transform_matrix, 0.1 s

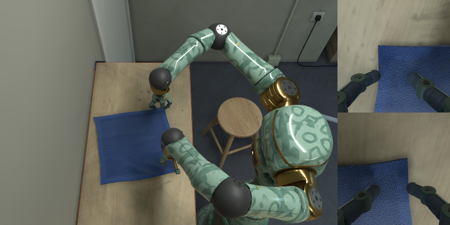R 399 -189 30, 0 0 -100, -98 -19 0, 21, tips 0 -17 96, 0 16 97. L 362 12 30, 0 0 -100, 98 19 0, 22, tips 0 17 96, 0 -16 97. Camera 381 429 1088, -1 -49 -87, -100 0 1
right matrix: 0.192 -0.981 -0.003 0.399 -0.981 -0.192 0.000 -0.189 -0.001 0.003 -1.000 0.030; gripper: 0.021; thumb: 0.000 -0.017 0.096; index: 0.000 0.016 0.097
left matrix: -0.186 0.982 0.001 0.362 0.982 0.186 -0.003 0.012 -0.003 0.001 -1.000 0.030; gripper: 0.022; thumb: 0.000 0.017 0.096; index: 0.000 -0.016 0.097

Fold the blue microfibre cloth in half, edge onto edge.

right matrix: 0.191 -0.982 -0.002 0.398 -0.982 -0.191 0.001 -0.188 -0.001 0.002 -1.000 0.015; gripper: 0.022
left matrix: -0.185 0.983 0.002 0.362 0.983 0.185 -0.003 0.011 -0.004 0.002 -1.000 0.015; gripper: 0.023; index: 0.000 -0.017 0.097
